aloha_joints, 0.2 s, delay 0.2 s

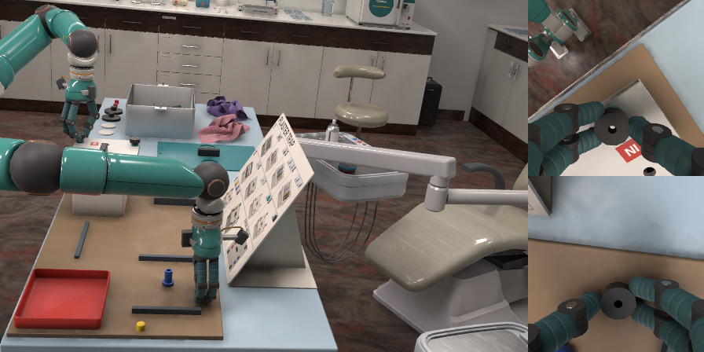R joints 115 61 -97 58 -71 81 -81, 644 -325 29, 0 0 -100, 17 -98 0, 21, tips 0 -20 146, 12 18 147, -12 19 147. L joints 143 93 -94 135 -59 87 120, 333 223 155, -2 -2 -100, 63 77 -3, 16, tips 0 17 145, 12 -17 146, -12 -17 146. Torso joints 404. Base. Camera 571 -1431 720, 14 92 -37, 99 -11 10
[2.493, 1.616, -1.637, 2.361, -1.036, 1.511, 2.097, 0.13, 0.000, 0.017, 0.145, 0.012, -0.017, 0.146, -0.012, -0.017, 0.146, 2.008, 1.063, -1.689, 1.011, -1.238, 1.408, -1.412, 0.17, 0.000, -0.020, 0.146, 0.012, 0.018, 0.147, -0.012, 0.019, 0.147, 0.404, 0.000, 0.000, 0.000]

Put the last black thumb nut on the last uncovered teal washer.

[2.492, 1.616, -1.638, 2.363, -1.037, 1.510, 2.098, 0.01, 0.000, -0.002, 0.137, 0.012, -0.003, 0.140, -0.012, -0.002, 0.140, 2.056, 1.085, -1.671, 1.112, -1.248, 1.442, -1.435, 0.03, 0.000, -0.003, 0.140, 0.012, 0.008, 0.143, -0.012, 0.007, 0.143, 0.404, 0.000, 0.000, 0.000]
